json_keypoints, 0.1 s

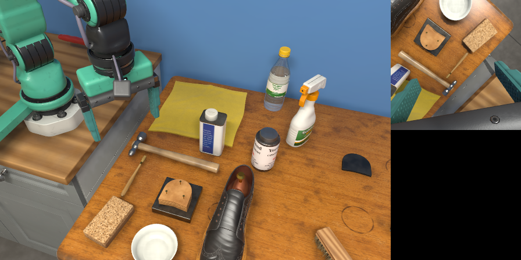R 347 -167 1097, 0 0 -100, -63 -77 0, 106. Camera 604 -533 1498, -23 67 -70, 95 32 0
{"arm": {"points": [347.3, -166.5, 1217.3, 387.3, -117.9, 1097.3, 307.4, -215.2, 1097.3]}}

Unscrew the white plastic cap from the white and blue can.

{"arm": {"points": [360.3, -132.6, 1214.3, 407.2, -95.3, 1094.3, 313.4, -170.1, 1094.3]}}
